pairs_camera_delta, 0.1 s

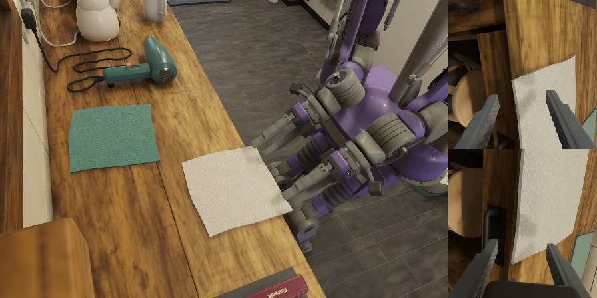R 96 -3 781, -78 58 26, -51 -34 -79, 56. L 155 109 697, -78 58 25, -50 -34 -80, 55. Camera 1430, 11 -63 -77

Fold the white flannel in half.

R: position x=-12 y=+13 z=+5 rotation rx=+0.0 ry=+0.2 rz=-0.1 | L: position x=-13 y=+14 z=+6 rotation rx=+0.1 ry=+0.2 rz=-0.2
